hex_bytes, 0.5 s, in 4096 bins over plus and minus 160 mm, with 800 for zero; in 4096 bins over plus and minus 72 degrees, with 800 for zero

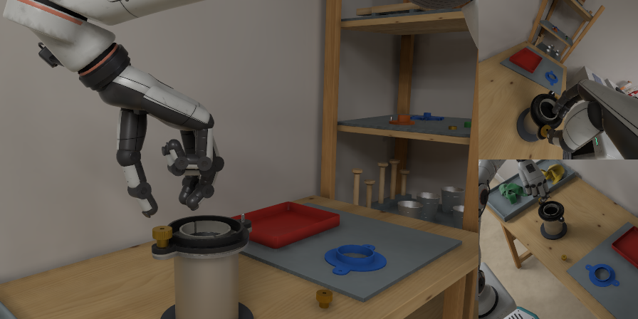R -98 178 660, 4 100 4, 84 -6 55, 39, tips 22 36 177, 33 97 178, 9 96 178, -14 57 94, -30 55 84. Base. Camera 404, 0 18 98, 100 0 0

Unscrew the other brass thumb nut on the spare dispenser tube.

81976D84B8077FE87AB68800800800800800800800800800800800800800800800800800800
